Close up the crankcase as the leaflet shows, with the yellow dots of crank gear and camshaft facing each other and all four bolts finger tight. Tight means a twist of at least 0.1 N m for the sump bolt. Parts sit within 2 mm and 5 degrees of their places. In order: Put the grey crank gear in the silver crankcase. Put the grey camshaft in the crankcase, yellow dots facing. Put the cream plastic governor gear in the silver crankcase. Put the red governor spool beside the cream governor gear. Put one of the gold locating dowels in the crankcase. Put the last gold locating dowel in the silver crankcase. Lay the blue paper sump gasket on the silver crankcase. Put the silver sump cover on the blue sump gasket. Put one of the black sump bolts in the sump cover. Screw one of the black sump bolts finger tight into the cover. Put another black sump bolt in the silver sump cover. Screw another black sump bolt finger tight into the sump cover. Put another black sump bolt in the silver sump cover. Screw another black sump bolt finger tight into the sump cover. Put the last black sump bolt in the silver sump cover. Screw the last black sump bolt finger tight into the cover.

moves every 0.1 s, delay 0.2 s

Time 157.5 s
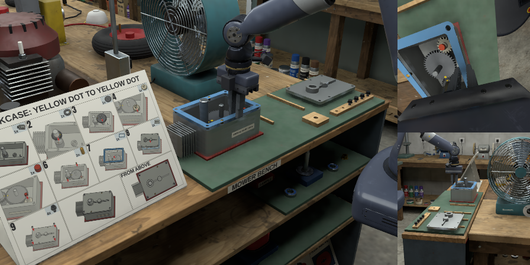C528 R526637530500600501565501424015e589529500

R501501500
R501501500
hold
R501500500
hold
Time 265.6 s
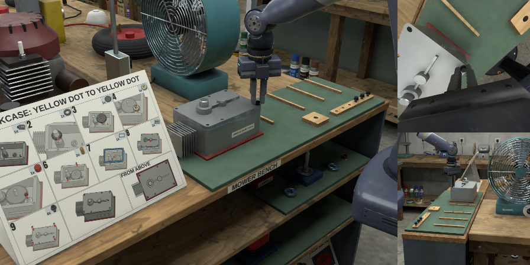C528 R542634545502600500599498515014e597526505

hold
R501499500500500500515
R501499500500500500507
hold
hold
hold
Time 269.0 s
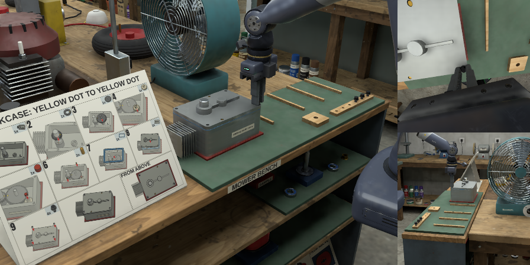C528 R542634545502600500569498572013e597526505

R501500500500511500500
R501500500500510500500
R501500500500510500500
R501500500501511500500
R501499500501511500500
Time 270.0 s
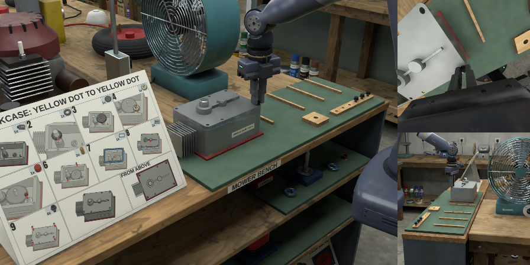C528 R542634545502600500591498541012e597526505

hold
hold
hold
R501499500500500500514
R501499500500500500509
hold
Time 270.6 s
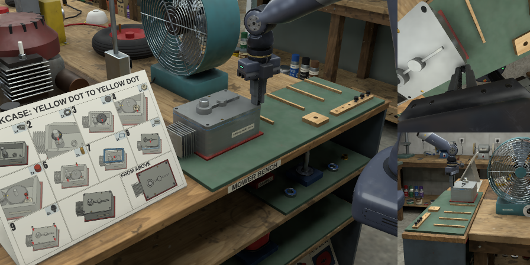C528 R542634545502600500589498545013e597526505

hold
hold
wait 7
R501496499
R501492499500500500503
R500486499
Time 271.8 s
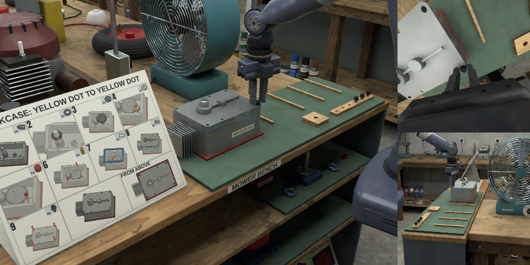C528 R542634545502600500589498545021e597526504

R500482500
R501487500
hold
hold
R505499503500499500500
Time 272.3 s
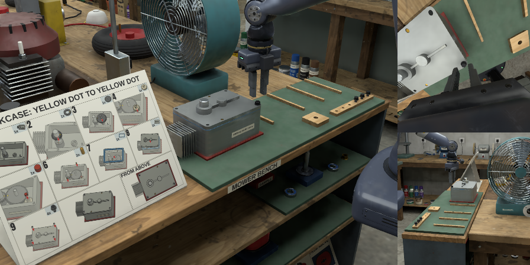C528 R542627544502600500589498545024e600525503

R511498506
R516497508500498501500
R519497510500498501500
R523498513500497501500
R527498515500497501500
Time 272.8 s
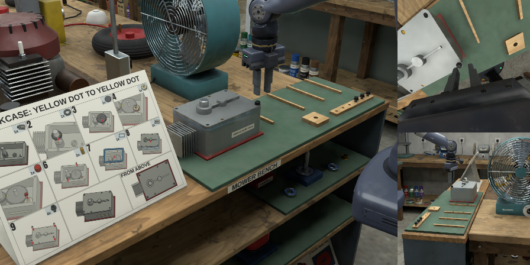C528 R547627547501600500588499547024e603523503

R533498518500497501500
R537499521500497501500
R542500524500497500500
R546502525501497499500
R547503527501497500500
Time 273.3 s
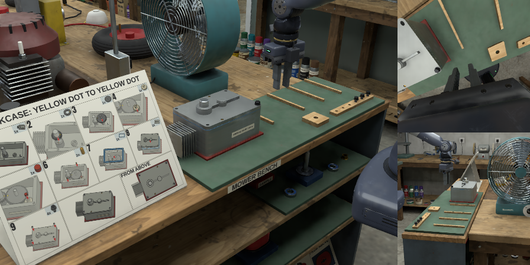C528 R564626557499600500585501552024e612521504

R545503528500497500500
R545505528500497499500
R545507527501497499500
R544508526501497500500
R543509525500497500500
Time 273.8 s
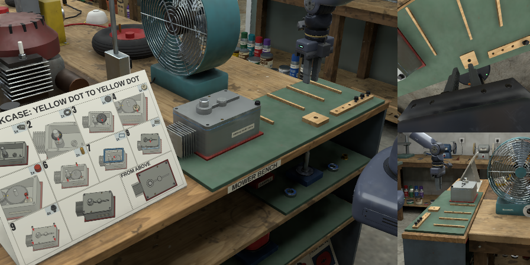C528 R589629571499600500582501557024e619522510

R543511525500497499500
R543512525500497499500
R541513525501497499500
R537514523501498499500
R531514519500498500500
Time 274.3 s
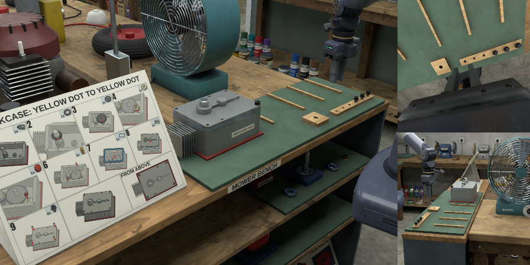C528 R613634585499600499579501562024e626525520

R526513514500498500500
R520513510
R516514508501499499500
R511515506
R509515504
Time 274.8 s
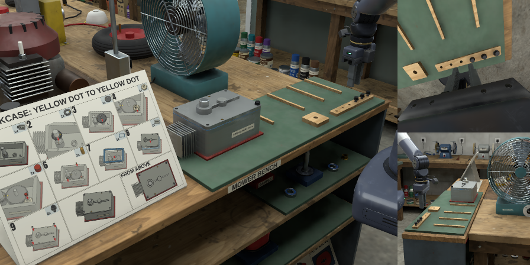C528 R627642593499600500577501564024e631530529

R506514503
R504511502
R502506501
R501503501
hold
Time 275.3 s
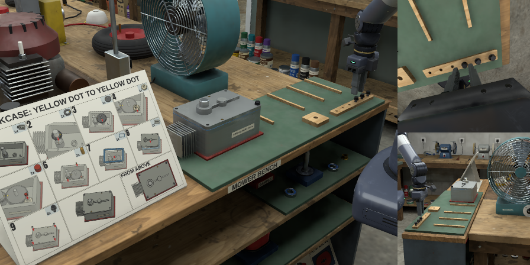C528 R631649595500600500576500565024e632533534

hold
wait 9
R500503499
R500507498
R499509498
R499508499
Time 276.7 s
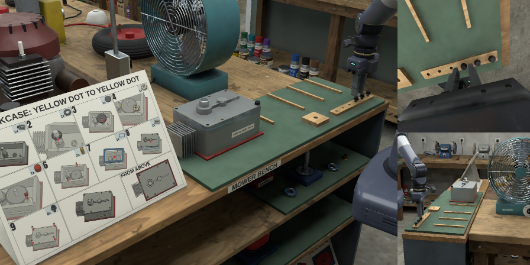C528 R631651596500600500576500565024e632534535

R499505499
hold
hold
hold
hold
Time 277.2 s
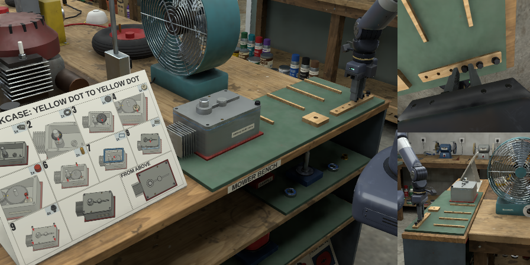C528 R631654595500600500576500565024e632535536

hold
hold
R501499500
hold
R501499500
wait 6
R500500499500500500476
hold
hold
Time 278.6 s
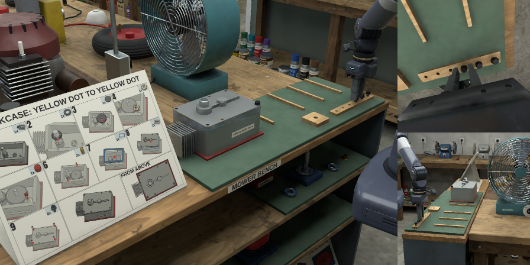C528 R631654596500600500576500565024e632535536

hold
hold
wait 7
R500495499
R500490499
R500486499
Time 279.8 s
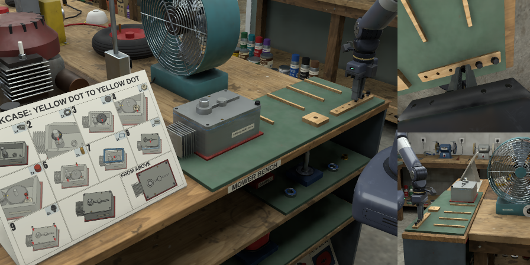C528 R631653595500600500576500565012e632535535

R499484499
R497482498500498500500
R493481496500496500500
R486481493499495500500
R479481489499494500500
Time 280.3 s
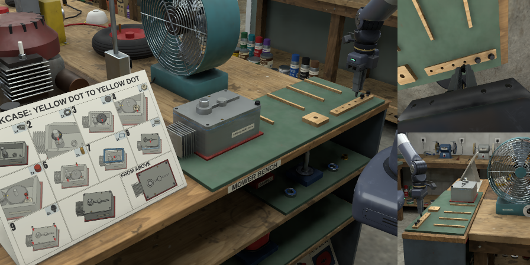C528 R630644595500600500574500567012e631531530

R469479484500493500500
R460479480500493500500
R455480478499493500500
R454483479499492500500
R456484480499491501500
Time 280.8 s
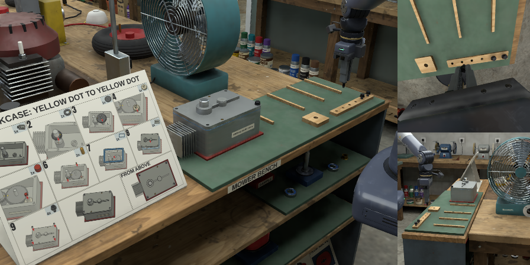C528 R611633586501600500565500576012e624525519

R457484481500490501500
R458485482500489501500
R459486484500489501500
R458486484499489500500
R457486483499490500500
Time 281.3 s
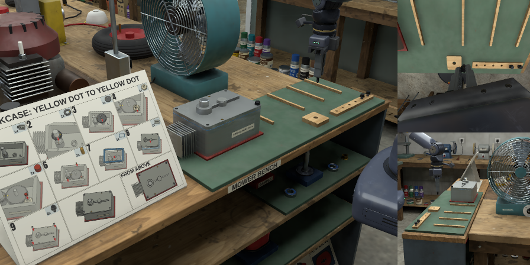C528 R588625576500600500550500587012e618522511

R456488483500490501500
R456489484500489501500
R456491485500489501500
R456493485499490501500
R455496484499490500500
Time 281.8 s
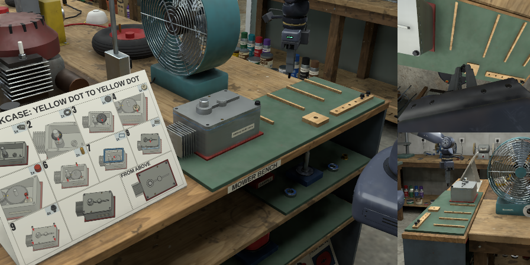C528 R563619568500600499531500595012e610523508

R455498483500490500500
R455499483500489501500
R455499483500489501500
R456500484500489501500
R457500484500489501500
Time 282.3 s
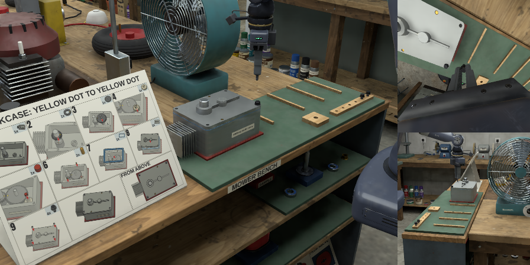C528 R538618559501600499512501599012e598528509

R457500483500489501500
R456501482500490500500
R456501482500490500500
R457501483500489501500
R461500484500489501500
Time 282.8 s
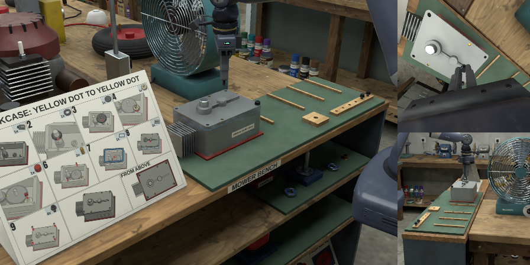C528 R514618550501600499492501600012e583536509

R464501485499491501500
R468504486499492501500
R471508487500492501500
R476510489500493501500
R481512491500495500500
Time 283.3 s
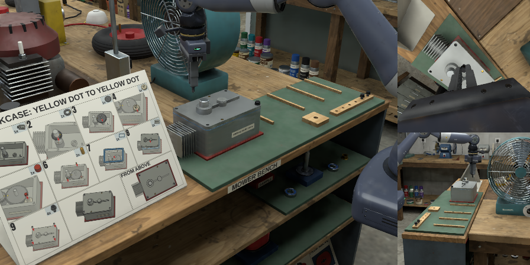C528 R494621542500600499474501597012e569547508

R486511493500497500500
R490509495500498501500
R494507496
R496506497
R498503498
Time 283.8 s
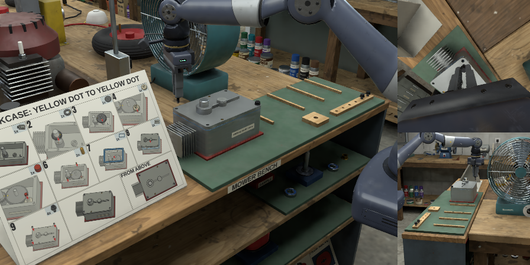C528 R486626539500600498468501595012e563554508

R499502499
hold
hold
hold
hold
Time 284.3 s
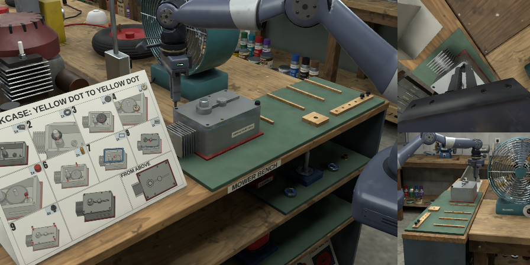C528 R485628538500600499468501595012e562556508

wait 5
R502499500
hold
R502498500
hold
hold
R502501500
R502502501501500500500
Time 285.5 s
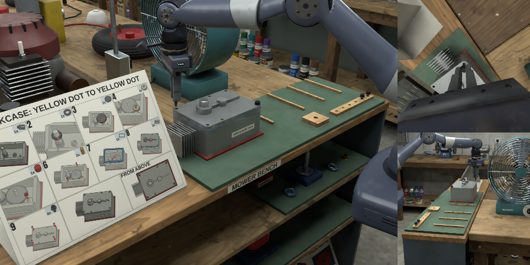C528 R485628538500600499468501595012e563555508

R502502501
R501501500
hold
R501500500
hold
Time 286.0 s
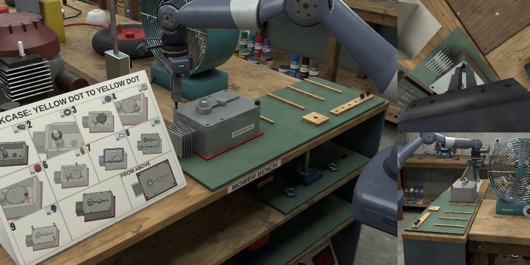C528 R485629538500600499468500595012e562555507

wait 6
R501500499
R501501499
R502502500
hold
R501500500
R501501500
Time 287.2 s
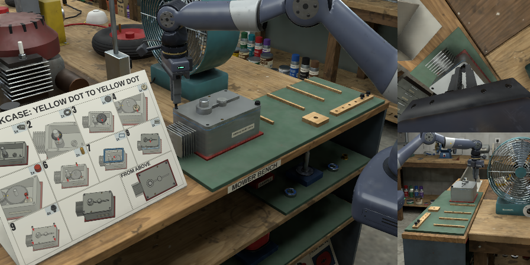C528 R485630538500600499468501595012e562555507

R501501500
R501501500
R500501500
R501501500
R501501500
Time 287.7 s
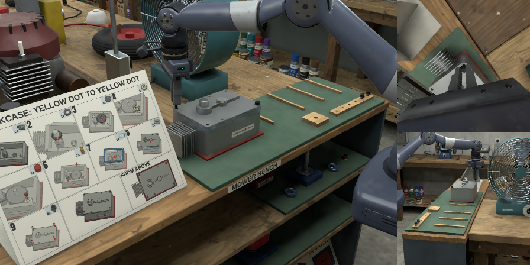C528 R485631538500600499468501595012e562556508

R501501500
R502501500
R502501500
R501501500
R501502500
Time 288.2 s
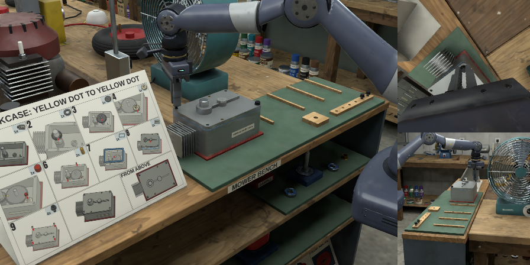C528 R485632538500600499468501595012e562556508

R501501500
R501501500
R501501500
R501502500
R501499500
hold
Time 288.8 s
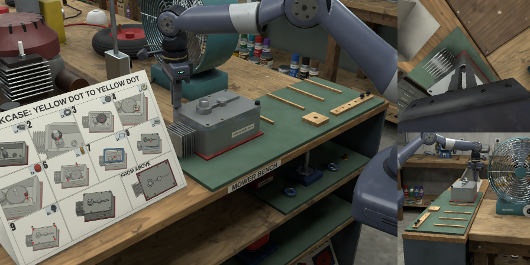C528 R485633538500600499468501595012e562556508

hold
hold
hold
hold
R501500500
hold
R501501500
hold
hold
R501501500500500500505
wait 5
R501501500500503500500
R501501500500509500500
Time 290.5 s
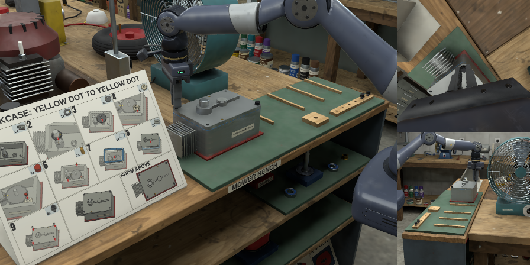C528 R485633538500600499468501595012e562556508

R501501500500514500500
R501501500500516500500
R501501500500516500500
R501501500500516500500
R501501500500516500500
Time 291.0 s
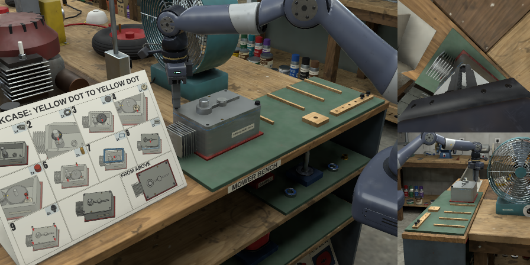C528 R485633538500600499492501600012e562556508

R501501500500515500500
R501501500500515500500
R501501500500516500500
R501501500500516500500
R501501500500516500500
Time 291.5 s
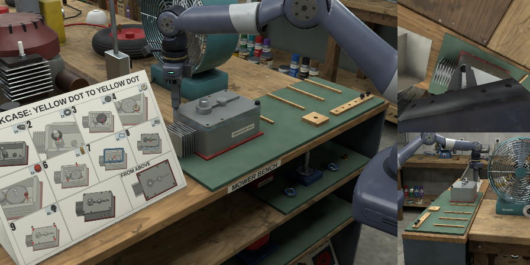C528 R485633538500600500520500598012e562556508

R501501500500516500500
R501501500500516500500
R501501500500516500500
R501501500500515500500
R501501500500515500500
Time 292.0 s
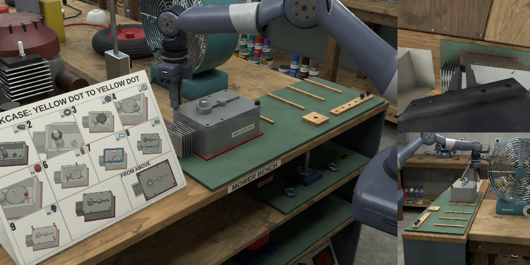C528 R485633538500600500548500588012e562556508

R501501500500516500500
R501501500500513500500
hold
hold
hold
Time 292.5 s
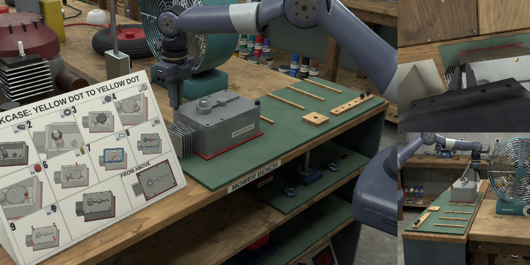C528 R485633538500600500566500575012e562556508

R501501500500509500500
R501501500500525500500
R501501500500536500500
R501501500500540500500
R501501500500541500500
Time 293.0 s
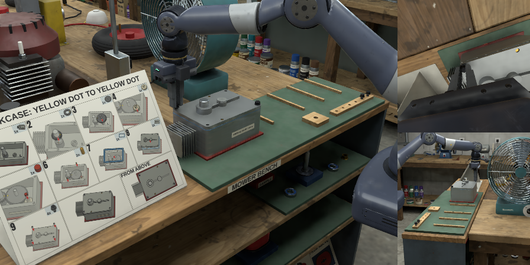C528 R485633538500600500586500551012e562556508

R501501500500541500500
R501501500500541500500
R501500500500541499500
R501500500500541499500
R501500500501541500500
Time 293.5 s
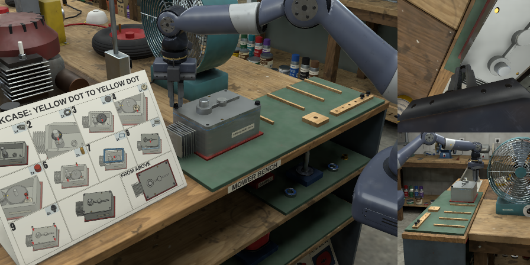C528 R485633538501600500597499478012e562557508

R501500500501540500500
R501500500500540500500
R501501500500540500500
R500501500500540500500
R500501500500540500500
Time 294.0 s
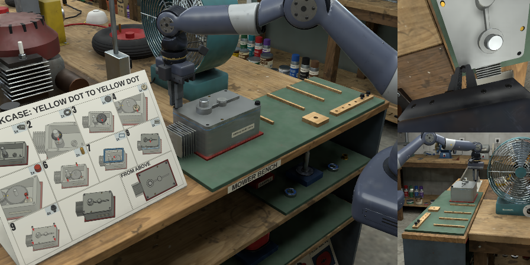C528 R485633538501600500555499416012e562557508

R501501500500531500500
R501500500500515501500
hold
hold
R501499500500500500514
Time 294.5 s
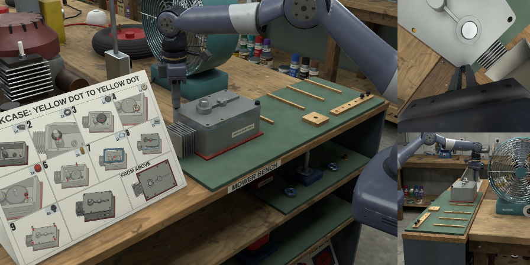C528 R485633538500600499514499401012e562556508

R501499500500500500508
hold
hold
hold
hold
hold
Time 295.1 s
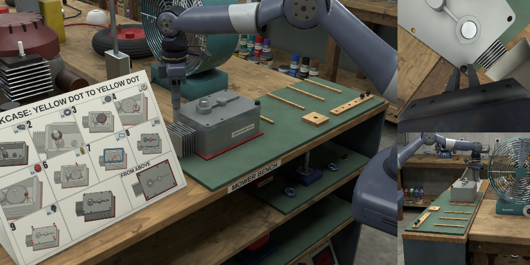C528 R485633538501600499514499401020e562557508

R502499500500487500500
R502499500500463500500
R501499500500446501500
R501499500499441501500
R502499500499440500500
R501499501500440500500
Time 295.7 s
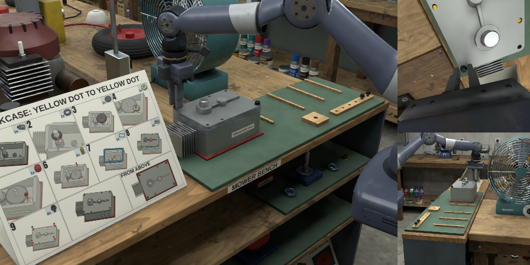C528 R485633538500600499574499433020e562556508

R501499500500441500500
R502499500500441500500
R502500500499441501500
R501499500499440501500
R501499500500441500500
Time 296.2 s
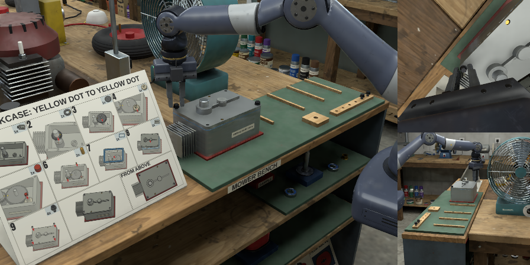C528 R485633538501600499592500538020e562557508

R501499500500440500500
R501499500500441500500
R502499501500441500500
R502499500500454500500
R501499500500477500500
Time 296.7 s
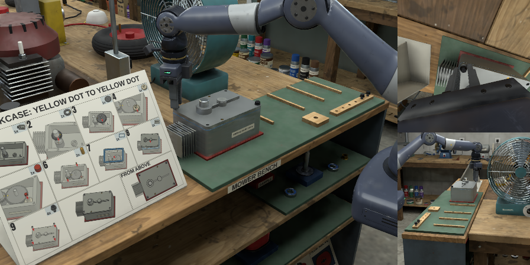C528 R485633538501600500506500600020e562557508

hold
hold
hold
hold
R502499500500500501495
hold
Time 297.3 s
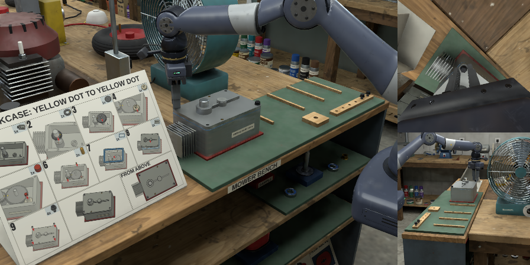C528 R485633538501600500486500599020e561557508

hold
R501499500499500500495
hold
R501499500500500500496
hold
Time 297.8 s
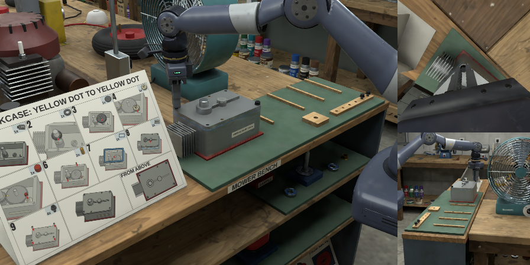C528 R485633538500600500486500599012e562556508

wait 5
R501499500500509500500
R501499500500525500500
R501499500500536500500
R501499500500539500500
R501499500500540500500
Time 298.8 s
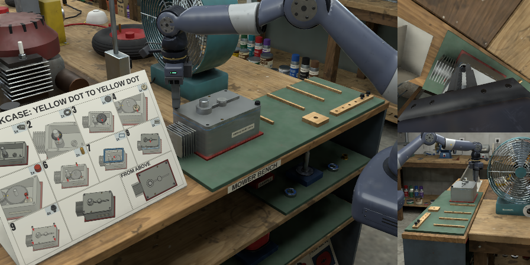C528 R485633538501600500518500598012e562556508

R501499500500540500500
R501499500501539500500
R501499500501539500500
R501499500500540500500
R501499500500540500500
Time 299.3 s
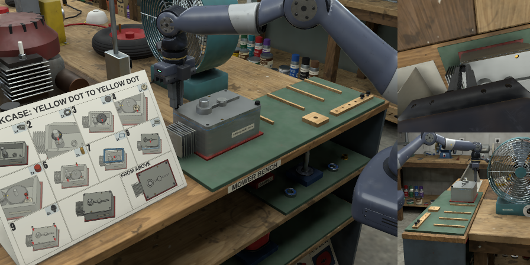C528 R485633538501600500580499560012e562556508

R501499500500540500500
R501499500500540500500
R501499500500539500500
R501499501500539500500
R501499501500540500500
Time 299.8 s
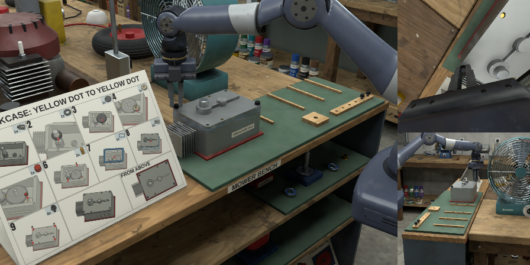C528 R485633538501600499599499490012e562557508

R501499501501539500500
R501499500501539500500
R501499500500540500500
R501499500500540500500
R501499500500540500500
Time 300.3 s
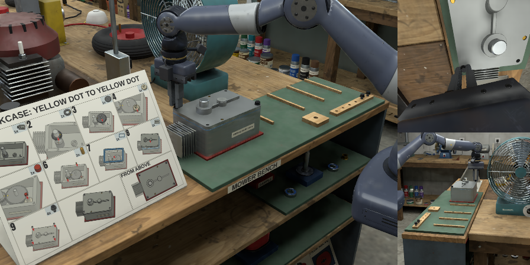C528 R485633538501600499566499425012e562557508

R501499500500539500500
R501499500500530500500
R501499500500515500500
hold
hold
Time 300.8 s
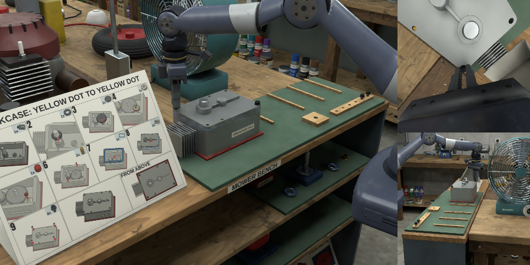C528 R485633538500600499514499401012e562557508

R501499500500500500514
R501499500500500500508
hold
hold
hold
